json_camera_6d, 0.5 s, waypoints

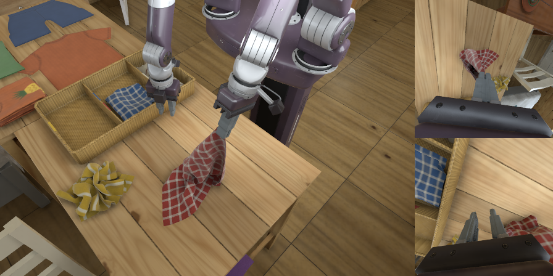R -135 -93 940, 0 61 80, 98 16 -13, 28. L 40 -17 695, -28 73 63, -68 32 -66, 2. Base. Camera 831, -1 -61 -79
{"right": {"position": [-0.135, -0.093, 0.940], "rotation": [0.205, -0.779, 0.592, 0.979, 0.161, -0.127], "gripper": 0.028}, "left": {"position": [0.040, -0.017, 0.695], "rotation": [0.681, 0.611, -0.403, -0.677, 0.316, -0.665], "gripper": 0.002}, "base": [0.000, 0.000, 0.000]}

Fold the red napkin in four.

{"right": {"position": [-0.104, -0.062, 0.938], "rotation": [-0.099, -0.791, 0.604, 0.995, -0.084, 0.052], "gripper": 0.028}, "left": {"position": [0.078, 0.031, 0.708], "rotation": [0.684, 0.612, -0.397, -0.689, 0.364, -0.626], "gripper": 0.003}, "base": [0.000, 0.000, 0.000]}
